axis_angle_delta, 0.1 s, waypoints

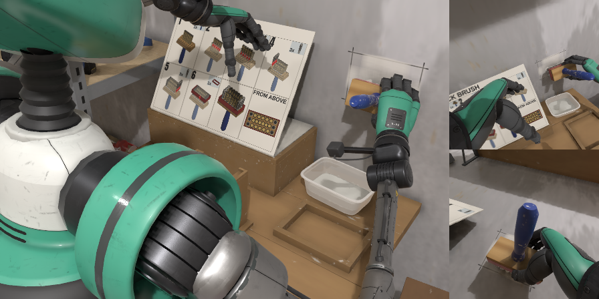R 685 -203 270, 85 46 -27, 31 0 95, 54, tips 16 9 125, 20 78 125, 4 78 125, -12 78 121, -28 79 110. L 528 35 358, 18 -35 -92, -98 1 -20, 96, tips 15 12 123, 21 -104 125, 4 -106 126, -12 -107 122, -28 -105 102. Base. Camera -203 -494 692, 66 54 -53, 63 -78 -1

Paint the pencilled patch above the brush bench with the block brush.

right position: 0.2 0.0 -0.8; rotation: -0.46 0.84 -0.28 0.2; gripper: 4.0; thumb: 0.0 2.9 -0.5; index: 0.0 -1.6 -0.3; middle: 0.1 -0.6 -0.1; ring: -0.1 -0.4 -0.1; little: 0.0 0.0 0.0
left position: 0.1 0.0 0.0; rotation: -0.57 0.82 -0.01 0.5; thumb: 0.0 0.0 -0.1; index: 0.0 -0.2 -0.1; middle: 0.0 0.0 0.0; ring: 0.0 0.0 0.0; little: 0.0 0.0 0.0
base: 0.1 0.0 0.0
